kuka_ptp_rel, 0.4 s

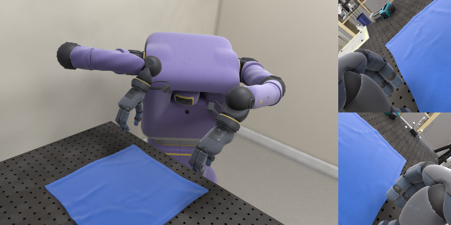R joints 133 45 -95 126 -105 109 -62, 559 -234 826, 0 0 -100, 72 -70 0, 31, tips 17 17 105, 26 64 107, 7 64 107. L joints 118 3 -82 49 88 -62 2, 760 -23 822, 0 -1 -100, -72 70 -1, 31, tips 17 -17 105, 26 -63 107, 7 -63 107. Torso joints 73. Camera 1364 -186 1277, -89 8 -44, 5 100 8

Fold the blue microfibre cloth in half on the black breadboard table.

R: PTP_REL {A1 -5.06, A2 0.72, A3 9.57, A4 2.93, A5 -1.64, A6 6.96, A7 0.28}
R: GRIP(31.3)
L: PTP_REL {A1 -8.30, A2 -1.08, A3 23.20, A4 6.95, A5 -22.90, A6 -12.37, A7 1.29}
L: GRIP(30.3)
SET_torso({t1 -34.4})
